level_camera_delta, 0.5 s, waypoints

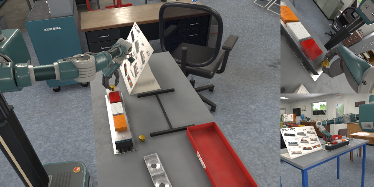R -190 737 1013, 1 100 0, -82 0 -57, 24, tips 14 27 124, 25 66 126, 6 66 125, -10 43 56, -22 42 51. Base. Camera 828, -3 62 79, 100 5 0

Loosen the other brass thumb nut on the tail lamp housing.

R501500497501633500515t501492500i500507499m500509499r500498505l501498506 B500500500
